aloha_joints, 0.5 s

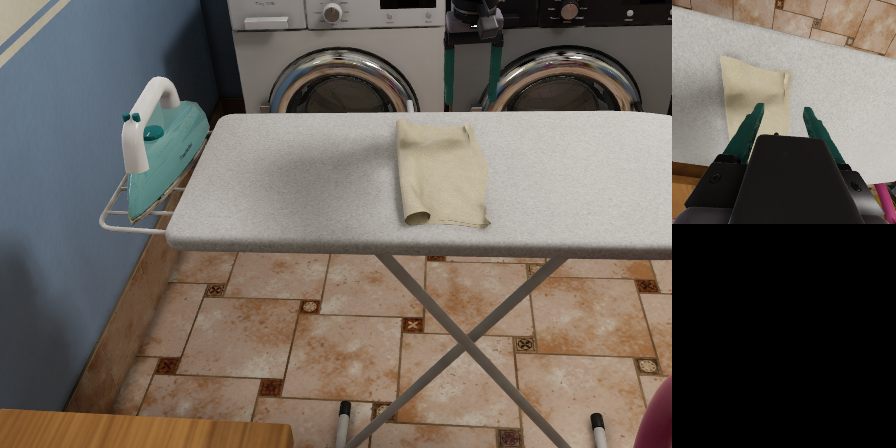R joints -41 62 5 55 -25 73 20, 782 429 968, 1 1 -100, 10 -99 -1, 58. Camera -301 474 1554, 78 14 -62, 12 -99 -8
[-0.712, 1.090, 0.090, 0.966, -0.444, 1.267, 0.341, 0.72]

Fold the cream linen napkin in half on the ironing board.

[-0.797, 0.876, 0.097, 1.260, -0.409, 1.182, 0.479, 1.00]
